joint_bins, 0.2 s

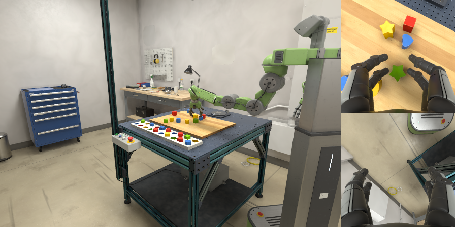R joints 24 -20 96 39 115 154 0, 451 -364 89, 0 0 -100, 0 100 0, 126, tips 18 -74 147, 18 74 147, -18 74 147, -18 -74 147. L joints 41 25 56 23 64 -112 64, 606 507 92, 45 -21 -87, -42 -91 0, 44, tips 18 30 146, 18 -30 146, -18 -29 146, -18 29 146. Torso joints 643. Base. Camera -969 904 523, 96 -11 -25, -11 -99 -1

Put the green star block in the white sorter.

128 128 128 128 128 128 128 255 128 128 128 128 128 128 128 128 128 128 128 128 128 125 125 131 125 135 122 89 128 128 128 128 128 128 128 128 128 128 128 128 128 128 128 128
